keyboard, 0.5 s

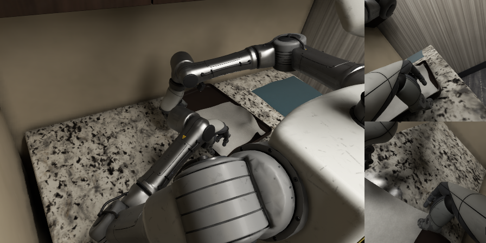R 68 711 829, 36 87 33, -67 49 -56, 19, tips 14 26 134, 17 76 135, 7 47 80, -11 44 71. L 212 710 688, 27 96 6, -76 25 -60, 24, tips 14 -22 134, 16 -78 135, 7 -47 81, -11 -44 72. Camera 766, 8 66 75, 99 -11 0

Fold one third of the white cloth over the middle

R> d3 f17 w1 x1 L> a9 f15 s2 i7 e1 l15 x8 thumb 0 -3 0 index 1 6 0 middle 0 0 1 ring 0 0 -1
